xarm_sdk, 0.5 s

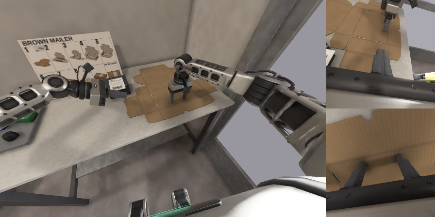R 535 -191 865, 0 0 -100, -19 98 0, 70. L 504 76 972, 17 -87 -47, -98 -20 0, 0. Base. Head -12 48. Camera 116 -16 1282, 66 -14 -74, -21 -98 0
right.set_servo_cartesian([535.1, -191.0, 865.0, 180.0, 0.3, -169.0])
right.set_gripper_position(541)
left.set_servo_cartesian([503.6, 75.7, 972.2, -179.9, -62.1, -78.7])
left.set_gripper_position(0)
base.move(0.0, 0.0, 0.0)
head.move(-12.0, 47.9)

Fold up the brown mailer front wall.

right.set_servo_cartesian([520.1, -194.0, 861.1, 180.0, 0.2, -169.1])
left.set_servo_cartesian([504.1, 75.7, 972.0, -180.0, -62.1, -78.7])
